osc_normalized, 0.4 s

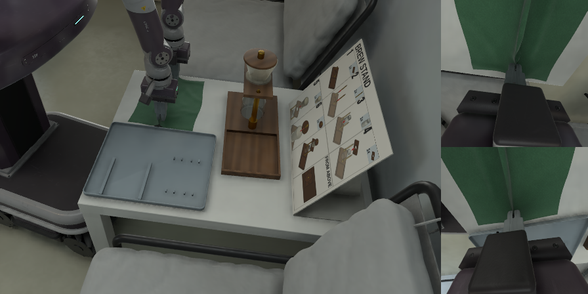R 340 111 28, 0 0 -100, 98 21 0, 2. L 301 291 29, 0 0 -100, -98 -21 0, 2. Base. Camera 743 -652 844, -18 65 -74, 94 34 6

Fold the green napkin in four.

[0.039, 0.010, 0.175, 0.000, 0.000, 0.000, 1.00, 0.038, 0.008, 0.176, 0.000, 0.000, 0.000, 1.00, 0.000, 0.000, 0.000]
